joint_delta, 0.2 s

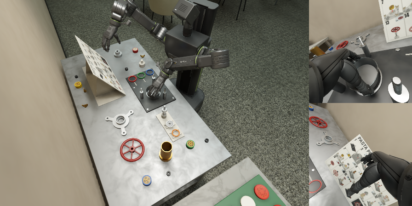R joints 148 43 -114 87 -74 81 -140, 523 -222 285, 0 0 -100, 100 0 0, 81, tips 13 -10 103, 18 89 104, 3 89 105, -11 90 102, -24 88 86. L joints 134 29 -126 129 60 -59 126, 480 47 47, 18 -25 -95, -98 -17 -14, 81, tips 13 12 101, 18 -87 105, 3 -88 105, -10 -85 103, -23 -85 87. Torso joints 430. Base. Camera 1050 546 916, -46 -39 -80, -65 76 0

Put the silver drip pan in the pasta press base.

L492507498508472498520491t499495501i498502501m500504500r502505500l500500500
